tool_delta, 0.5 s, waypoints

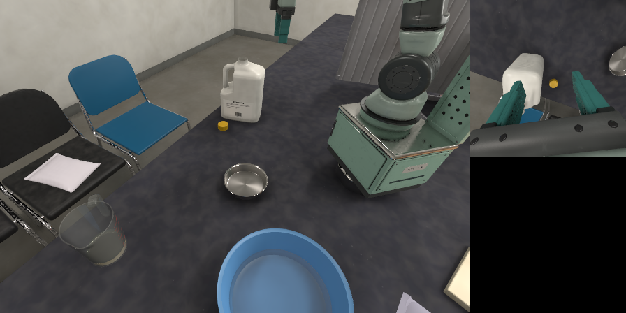R 159 259 884, 0 100 0, 5 0 -100, 71. Camera 651, 0 69 73, 100 0 0

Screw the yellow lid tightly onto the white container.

R362517562499500560500
